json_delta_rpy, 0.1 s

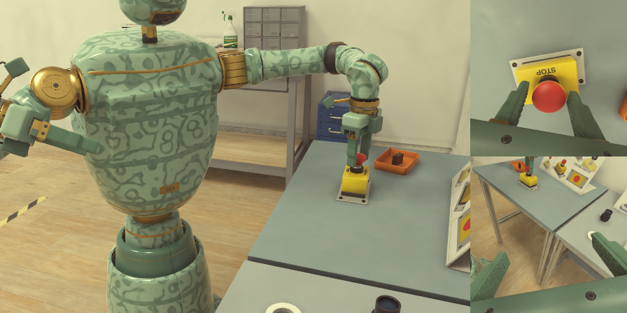R 452 -266 1100, 24 85 -47, 93 -7 35, 110. L 485 365 941, -1 0 -100, -24 97 0, 52. Base. Camera 1137 -410 1345, -78 50 -38, 54 84 -2

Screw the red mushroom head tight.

{}
